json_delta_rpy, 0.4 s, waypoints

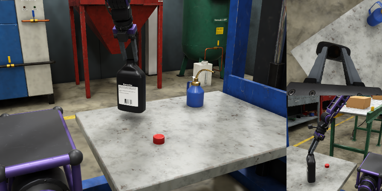R 598 295 248, 28 34 -90, 76 -65 -1, 33. Camera 223 -686 432, 38 87 -31, 92 -40 -1

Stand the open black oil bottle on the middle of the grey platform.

{"arm": {"position": {"x": 111.6, "y": -111.1, "z": 0.9}, "rotation": {"roll": 0.3, "pitch": -0.4, "yaw": -14.1}, "grip": 0.00}}
